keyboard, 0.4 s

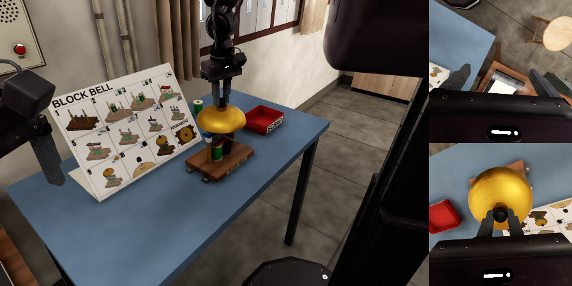R 19 343 742, 0 100 0, -82 0 -58, 25. L -219 225 205, 0 100 0, -29 0 -96, 110. Base. Camera 1382, 0 56 83, 100 0 0

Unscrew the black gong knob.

R> s1 q12 z13
